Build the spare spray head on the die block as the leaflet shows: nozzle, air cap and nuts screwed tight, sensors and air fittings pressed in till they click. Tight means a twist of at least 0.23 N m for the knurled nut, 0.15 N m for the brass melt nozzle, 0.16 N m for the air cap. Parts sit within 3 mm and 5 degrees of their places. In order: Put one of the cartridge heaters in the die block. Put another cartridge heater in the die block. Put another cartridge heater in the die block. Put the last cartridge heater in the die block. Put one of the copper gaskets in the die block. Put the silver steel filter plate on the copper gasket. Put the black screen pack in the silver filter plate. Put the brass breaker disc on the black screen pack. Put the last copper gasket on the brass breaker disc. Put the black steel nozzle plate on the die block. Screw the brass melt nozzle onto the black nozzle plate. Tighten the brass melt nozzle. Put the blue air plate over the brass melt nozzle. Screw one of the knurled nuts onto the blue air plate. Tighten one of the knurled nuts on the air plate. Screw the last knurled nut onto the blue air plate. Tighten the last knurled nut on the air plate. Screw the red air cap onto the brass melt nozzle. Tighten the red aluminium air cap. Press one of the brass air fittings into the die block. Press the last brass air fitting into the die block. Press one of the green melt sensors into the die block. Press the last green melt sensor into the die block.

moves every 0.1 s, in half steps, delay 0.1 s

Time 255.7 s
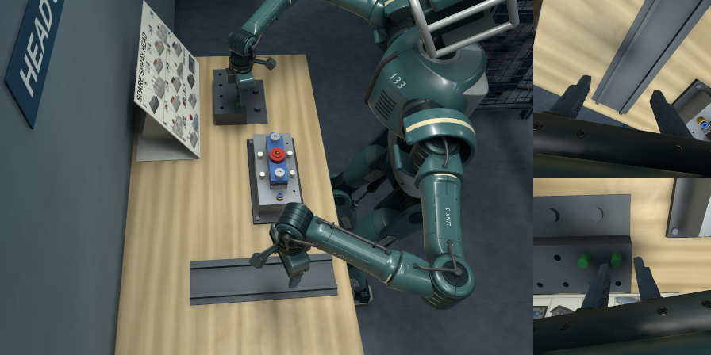C556 R492769502501600500534500406031e538703561 L520753357498600502462498593080e591704329

R498504504
hold
hold
R500518500
R500534500
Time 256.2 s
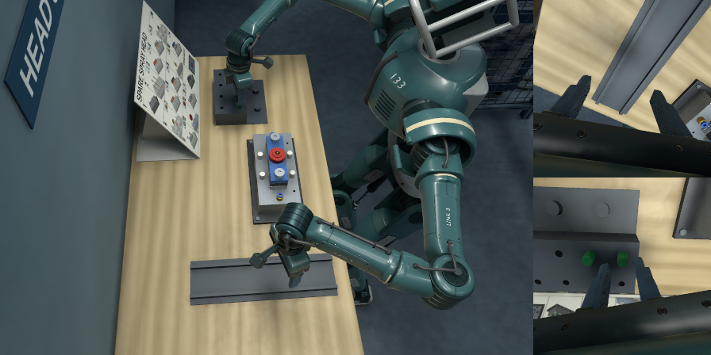C556 R491770503500600500535500406031e539704561 L520753357498600502462498593080e591704329

R500540500
R500534500
R500520500
hold
R500500500
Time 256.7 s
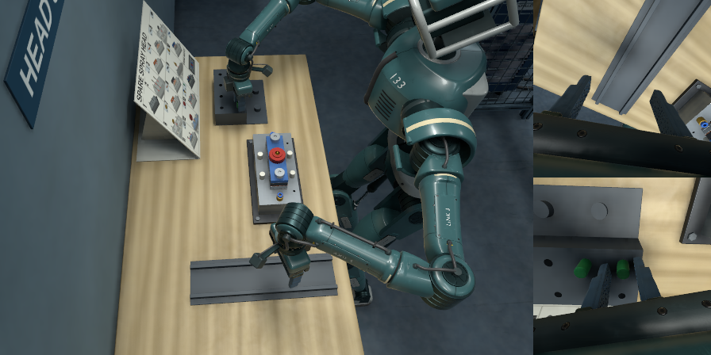C556 R491778504500600501535500406031e538707560 L520753357498600502462498593080e591704329

R500500500500500500469
hold
hold
hold
hold
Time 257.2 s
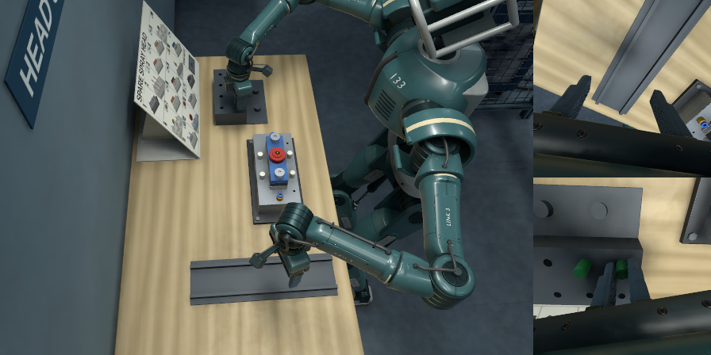C556 R491778503500600501535500406015e538707560 L520753357498600502462498593080e591704329

hold
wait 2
R500482500
R500460500
R500430500
R502414496500496500500
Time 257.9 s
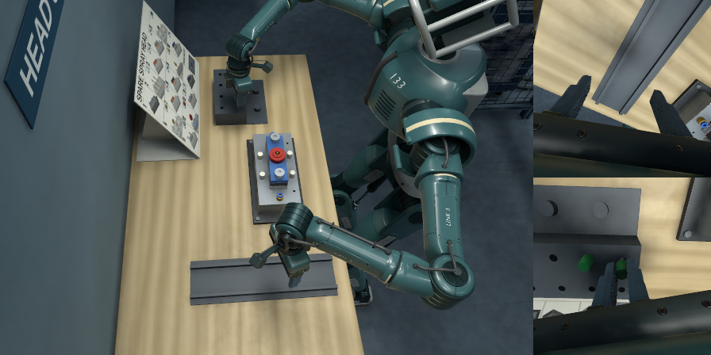C556 R491771503500600500535500406014e539704561 L520753357498600502462498593080e591704329

R509412477500484500500
R519426452500466500500
R534444426502440499500
R543458410502418499500e479474455
R551474403500406500500
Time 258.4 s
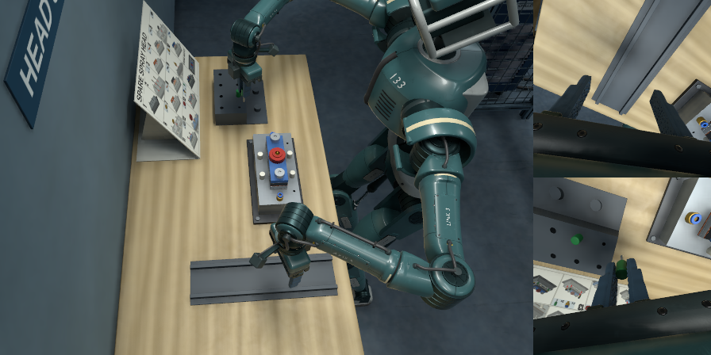C556 R498753490500600501569501427014e536696555 L520753357498600502462498593080e591704329

R551482400500402500500
R553486399500402500500
R551486400500404500500
R552484402499402498500
R552484402499402498500
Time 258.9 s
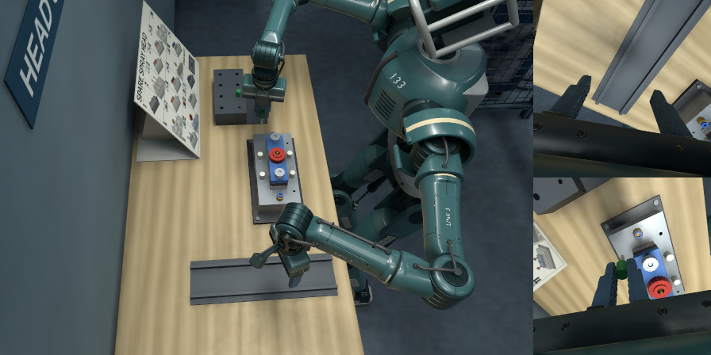C556 R511749465499600501600501507014e530694537 L520753357498600502462498593080e591704329

R551482400500402500500
R550484401500404500500
R550486401500404500500
R548492406500404500500
R541510416500412500500
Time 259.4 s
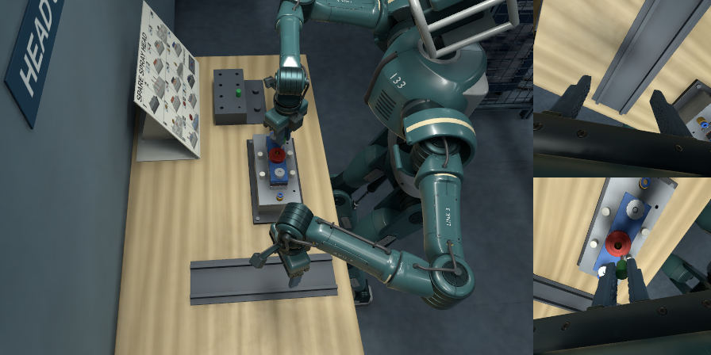C556 R524745440499600501558500581014e528693513 L520753357498600502462498593080e591704329

R535530430499420498500
R528556447499424498500
R520572459497426500500
R512576474498446501500
R507570486498468501500
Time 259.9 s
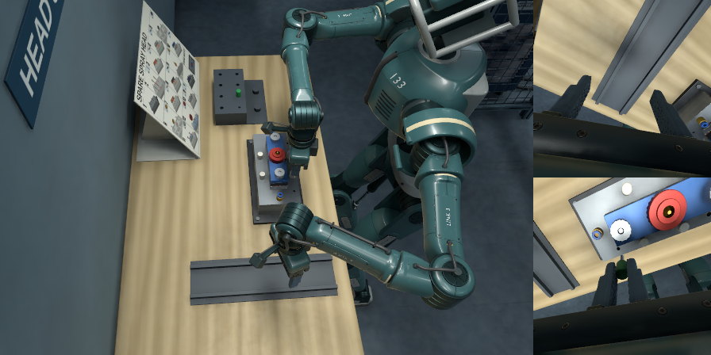C556 R530759426500600500497500600014e530702501 L520753357498600502462498593080e591704329

R503550495500486500500
R502530499
R500512500
R500504500500500500500
hold
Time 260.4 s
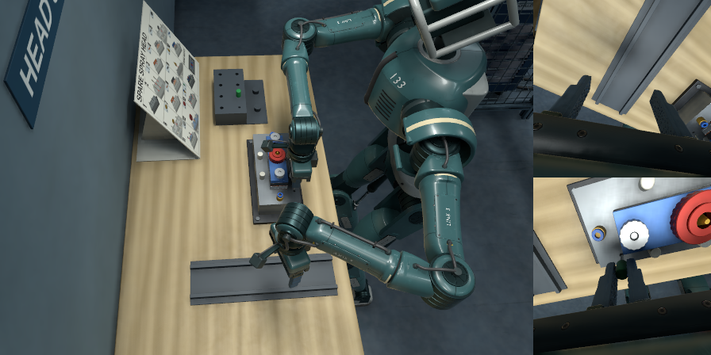C556 R530767425500600500490500600014e530705500 L520753357498600502462498593080e591704329

hold
R500502500
R502504499499500498500
R502508499
R500510500
R500514500
R500514500
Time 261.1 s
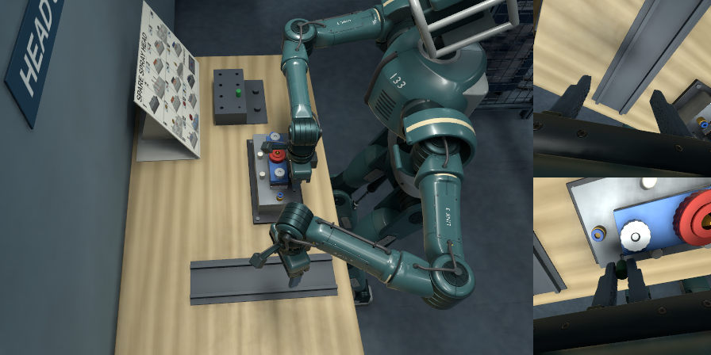C556 R531768425500600499490501600014e530707500 L520753357498600502462498593080e591704329

hold
hold
hold
R500514500
R502528499
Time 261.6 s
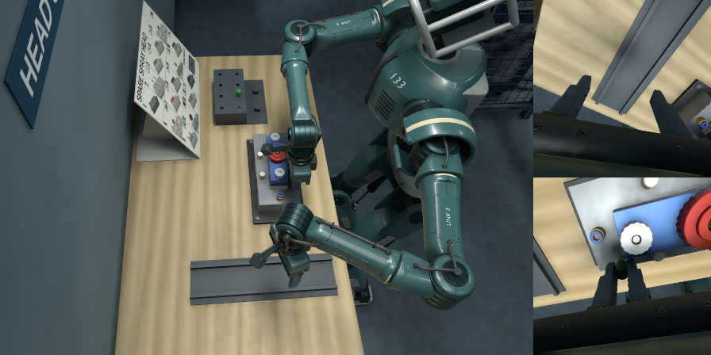C556 R531771425500600499490501600014e530708500 L520753357498600502462498593080e591704329

R502534499
R500530500
R500520500
hold
hold
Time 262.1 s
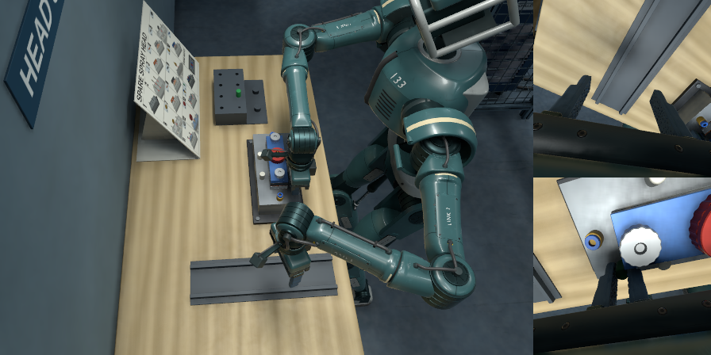C556 R531776425500600499490501600014e531710499 L520753357498600502462498593080e591704329

R500506500
R500502500
R500500500
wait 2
R500502500
R498504501502500499514
hold
R500502500
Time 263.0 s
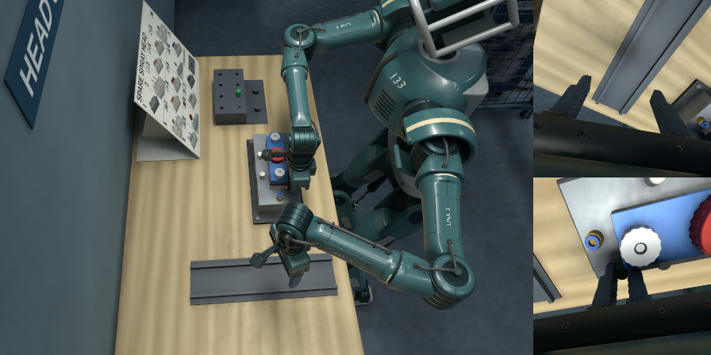C556 R531776425500600499491501600021e531710499 L520753357498600502462498593080e591704329

hold
hold
hold
R500482500
R500462503
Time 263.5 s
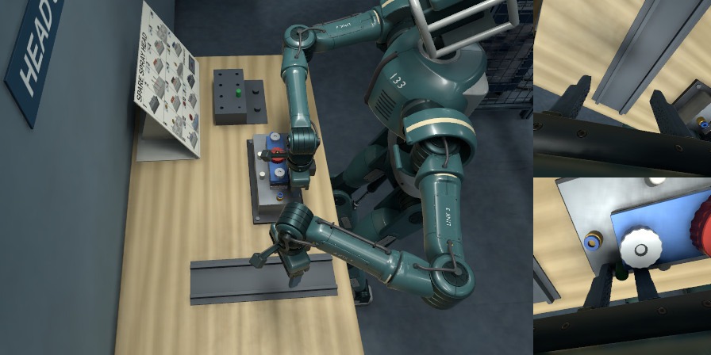C556 R531775425501600500490500600028e531710499 L520753357498600502462498593080e591704329

R497436508
R490420516499500498504
R484418530
R478432545500500500500
R473454560
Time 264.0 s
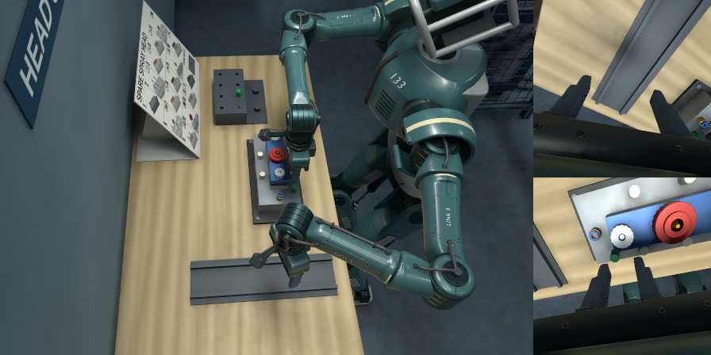C556 R528756431501600499491501600032e529700506 L520753357498600502462498593080e591704329

R468474573
R458494589
R453508602
R449516613
R448516617501500502500
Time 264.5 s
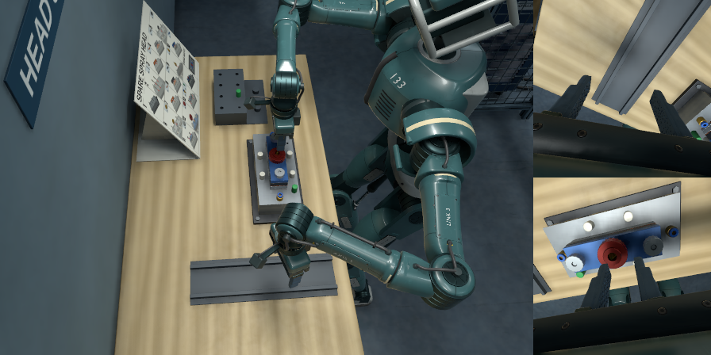C556 R517755455500600499491501600032e528700529 L520753357498600502462498593080e591704329

R449514615
R452514616
R450518617
R447520620
R446520618
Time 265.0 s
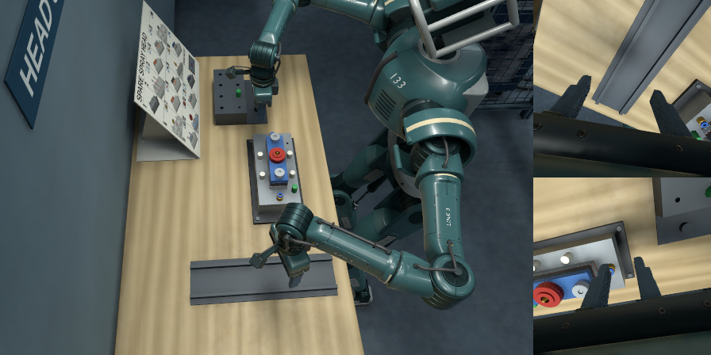C556 R504759486500600499490501600032e535703554 L520753357498600502462498593080e591704329

R449520615
R454524609e533506556
R459528599e529504546
R466532580
R473534558
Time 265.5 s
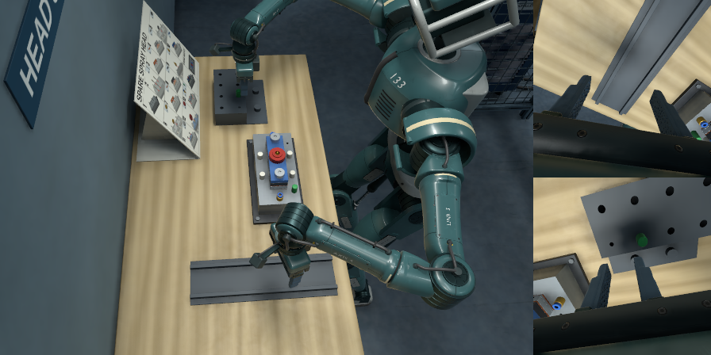C556 R492766513500600499490501600032e543705567 L520753357498600502462498593080e591704329

R483530533
R492522515
hold
hold
hold
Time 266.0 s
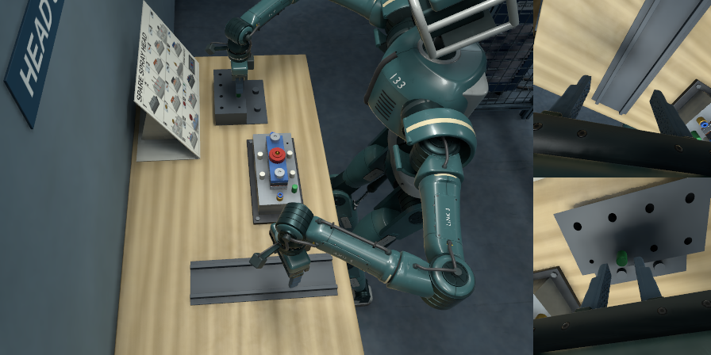C556 R490770517500600499491501600032e544707569 L520753357498600502462498593080e591704329

hold
hold
R500500497
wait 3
R500518500
R497534500
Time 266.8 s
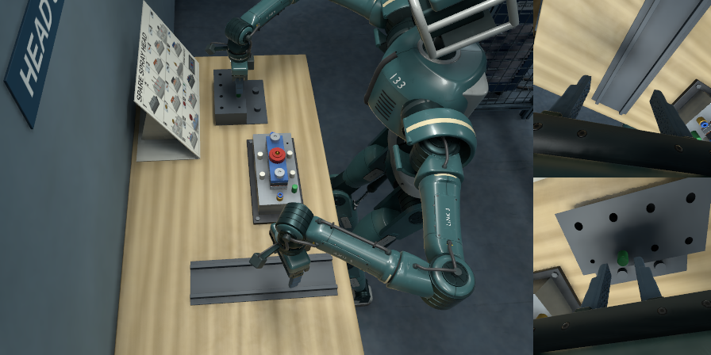C556 R490771517500600499491501600032e544708568 L520753357498600502462498593080e591704329

R497540500
R497532500
R500518500
R500506500
hold
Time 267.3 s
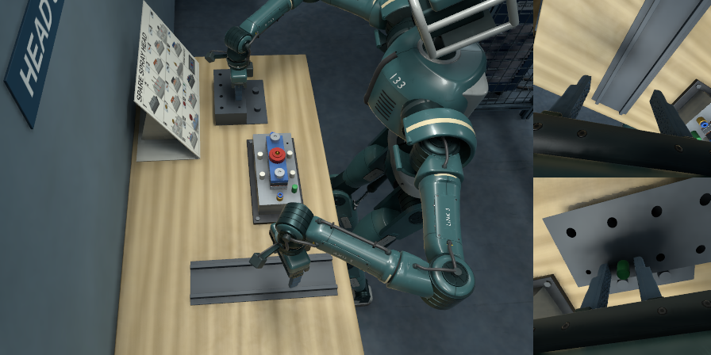C556 R490778517500600499490501600032e543711567 L520753357498600502462498593080e591704329

R500500500500500500468
R500500500
hold
hold
hold
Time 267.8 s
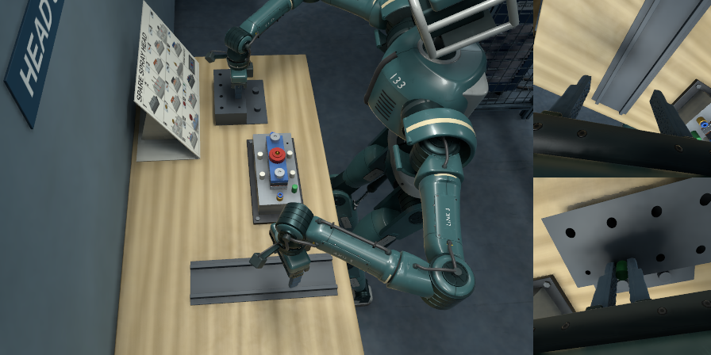C556 R490778517500600499490501600015e543711568 L520753357498600502462498593080e591704329

hold
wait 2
R500480500
R502458499
R503440500
R506436495
